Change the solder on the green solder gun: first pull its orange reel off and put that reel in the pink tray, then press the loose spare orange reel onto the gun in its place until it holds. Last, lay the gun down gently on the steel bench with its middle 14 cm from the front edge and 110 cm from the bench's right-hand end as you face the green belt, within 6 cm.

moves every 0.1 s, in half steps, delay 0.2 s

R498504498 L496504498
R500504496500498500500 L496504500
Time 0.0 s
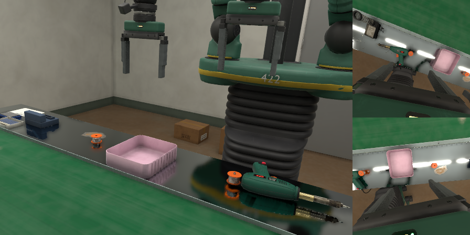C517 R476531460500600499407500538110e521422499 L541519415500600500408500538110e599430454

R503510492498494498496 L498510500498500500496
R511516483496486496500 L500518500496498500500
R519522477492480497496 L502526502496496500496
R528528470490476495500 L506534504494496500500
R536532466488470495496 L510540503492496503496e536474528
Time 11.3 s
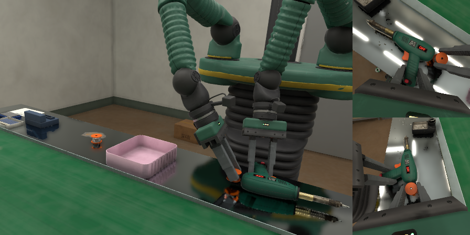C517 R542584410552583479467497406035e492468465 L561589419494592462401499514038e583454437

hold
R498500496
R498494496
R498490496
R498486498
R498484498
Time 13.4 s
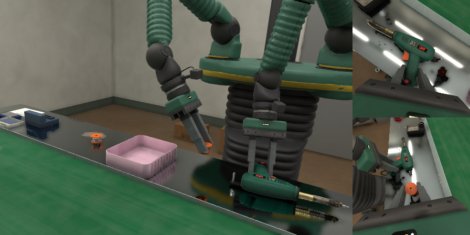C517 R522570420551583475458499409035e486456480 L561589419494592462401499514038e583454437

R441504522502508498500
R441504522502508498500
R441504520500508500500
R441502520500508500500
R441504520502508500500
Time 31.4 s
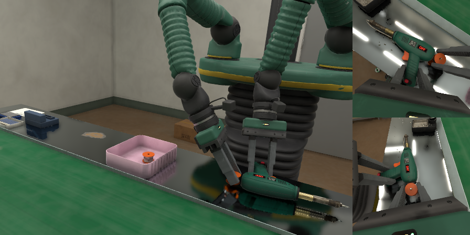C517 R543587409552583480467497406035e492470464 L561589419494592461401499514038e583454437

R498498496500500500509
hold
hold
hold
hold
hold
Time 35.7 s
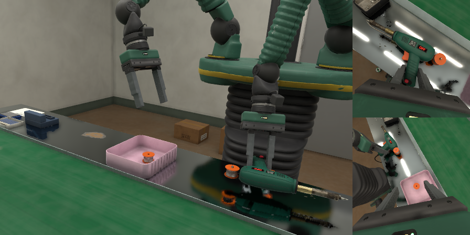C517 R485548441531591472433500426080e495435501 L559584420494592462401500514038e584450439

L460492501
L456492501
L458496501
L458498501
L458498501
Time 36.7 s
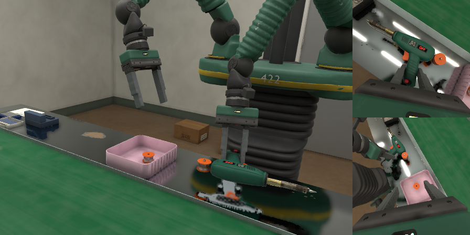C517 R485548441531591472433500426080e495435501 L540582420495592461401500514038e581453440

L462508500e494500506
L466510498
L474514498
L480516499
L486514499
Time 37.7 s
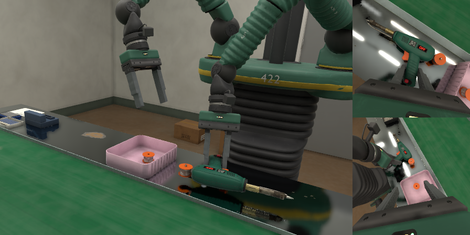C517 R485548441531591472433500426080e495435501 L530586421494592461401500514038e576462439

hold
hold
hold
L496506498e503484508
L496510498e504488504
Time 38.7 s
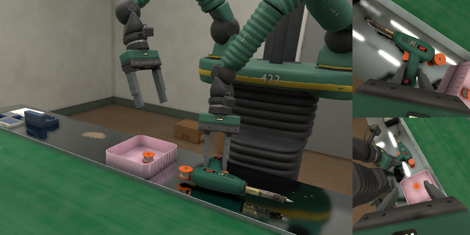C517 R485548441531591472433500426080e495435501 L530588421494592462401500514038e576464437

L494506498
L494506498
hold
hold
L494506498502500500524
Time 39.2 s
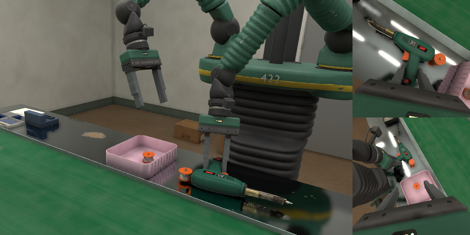C517 R485548441531591472433500426080e495435501 L530589421494592461401500514038e575465437

hold
hold
hold
L496502500
L496496504
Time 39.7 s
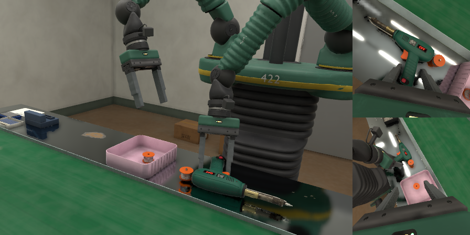C517 R485548441531591472433500426080e495435501 L530590421494592461401500514062e575465437

L497486508
L499474514
L499466518
L499456518
L501450514500500498503
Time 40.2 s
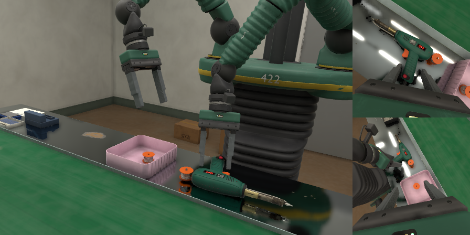C517 R485548441531591472433500426080e495435501 L530585424494592461401500514062e576462438

L500446506504502498500
L500446502510504497504
L502446498512504497500
L508448493512504497504e552446501
L511448491512504497500e556448500
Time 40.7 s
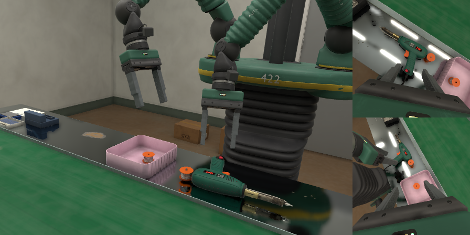C517 R485548441531591472433500426080e495435501 L531570426494593465401500516070e583451440

L515448489512504497503e558448504
L517446487512504497500e561450508
L519446483510504497500e561452510
L519454483510504497500
L515466485508502497503
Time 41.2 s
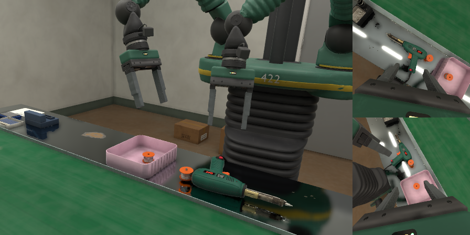C517 R485548441531591472433500426080e495435501 L536555424494596474402499520077e596443436

L509476487506502498500
L503486492
L500494494
hold
L494502498502500500500
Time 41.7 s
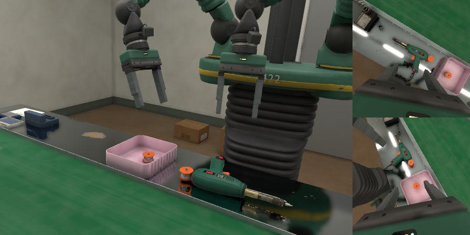C517 R485548441531591472433500426080e495435501 L540547421495598479402499522080e604438435

hold
hold
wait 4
L494502496
hold
L494502498
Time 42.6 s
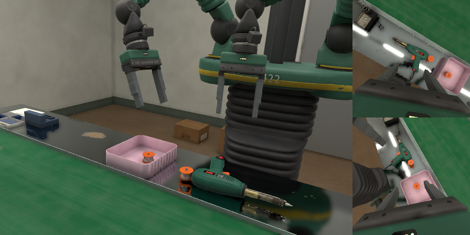C517 R485548441531591472433500426080e495435501 L540547421495598480402499522080e605438435

hold
hold
hold
hold
hold
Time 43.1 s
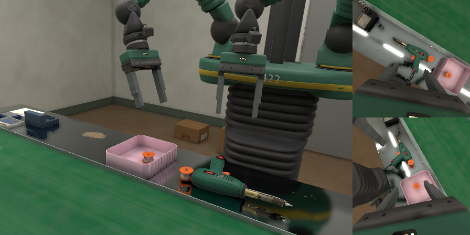C517 R485548441531591472433500426080e495435501 L540547421495598480402499522080e604439435

hold
hold
hold
hold
hold
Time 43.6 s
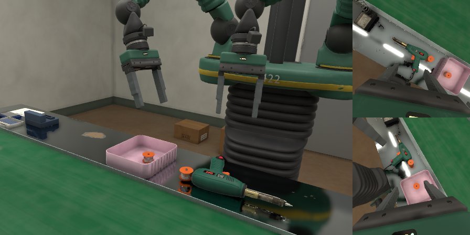C517 R485548441531591472433500426080e495435501 L540547421495598480402499522080e604439435

done
